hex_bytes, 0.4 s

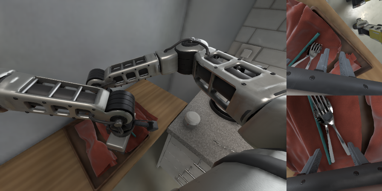R -142 413 271, 0 100 1, -70 1 -72, 66. L -70 392 152, -10 99 2, -23 0 -97, 25. Base. Head -22 45. Camera 450, 0 71 71, 100 0 0

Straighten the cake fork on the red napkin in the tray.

8177FB89480080080066080687A8597D687F604CBC800800800800800
